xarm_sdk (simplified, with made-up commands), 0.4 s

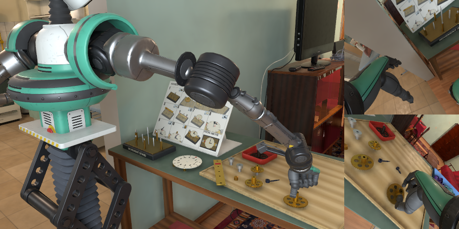R 392 -577 861, 0 1 -100, 99 14 0, 14, tips 17 26 107, 17 67 108, 7 44 74, -10 40 66, -21 39 60. L 229 381 942, 0 1 -100, -100 0 0, 96, tips 15 12 123, 21 -106 124, 4 -106 125, -13 -107 122, -28 -104 102. Base. Camera -470 -890 1390, 69 66 -29, 68 -73 -5
right.set_servo_cartesian([391.5, -577.2, 860.7, 179.9, -0.4, 97.9])
right.set_gripper_position(126)
right.move_thumb(17.1, 26.4, 106.5)
right.move_index(17.1, 67.4, 108.1)
right.move_middle(6.6, 43.7, 73.7)
right.move_ring(-9.6, 40.1, 65.9)
right.move_little(-21.2, 38.5, 59.6)
left.set_servo_cartesian([228.9, 381.2, 941.6, 180.0, 0.3, -89.9])
left.set_gripper_position(850)
left.move_thumb(15.0, 12.0, 123.1)
left.move_index(21.1, -105.7, 124.2)
left.move_middle(4.0, -106.2, 125.3)
left.move_ring(-12.6, -106.9, 121.5)
left.move_little(-28.2, -104.4, 102.2)
base.move(0.0, 0.0, 0.0)

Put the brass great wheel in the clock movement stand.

right.set_servo_cartesian([391.8, -577.7, 849.0, 179.9, -0.1, 97.9])
right.set_gripper_position(53)
right.move_thumb(18.1, 31.4, 106.5)
right.move_index(18.3, 60.4, 108.1)
right.move_middle(6.6, 43.8, 73.3)
right.move_ring(-9.6, 40.2, 65.9)
right.move_little(-21.0, 38.5, 59.6)
left.set_servo_cartesian([228.8, 381.5, 941.5, 180.0, 0.3, -89.9])
